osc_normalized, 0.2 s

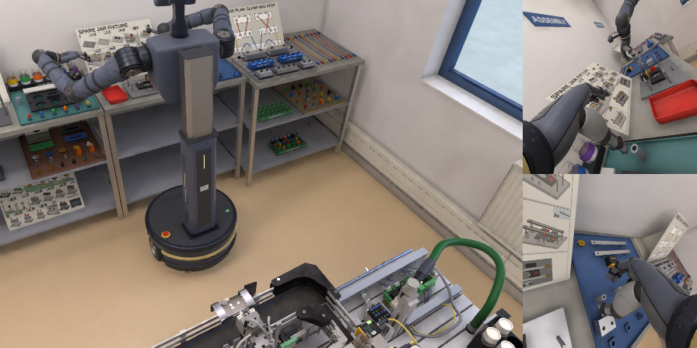R 576 -171 120, -1 0 -100, 67 -74 -1, 48, tips 15 15 124, 23 78 125, 6 78 125, -10 40 66, -21 39 59. L 581 328 143, 15 -48 -86, -25 83 -50, 96, tips 15 12 123, 21 -106 124, 4 -106 125, -13 -107 122, -28 -104 102. Base. Camera -1597 701 1247, 61 -45 -65, -53 -84 8

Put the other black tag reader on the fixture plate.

[0.063, -0.131, -0.009, 0.004, -0.015, 0.193, 0.00, 0.000, 0.000, 0.000, 0.000, 0.000, 0.000, 0.000, 0.000, 0.000, 0.000, 0.000, 0.000, 0.000, 0.000, 0.000, 0.000, 0.000, 0.000, 0.000, 0.000, 0.000, -1.00, 0.000, 0.000, 0.000, 0.000, 0.000, 0.000, 0.000, 0.000, 0.000, 0.000, 0.000, 0.000, 0.000, 0.000, 0.000, 0.000, 0.000, 0.000]
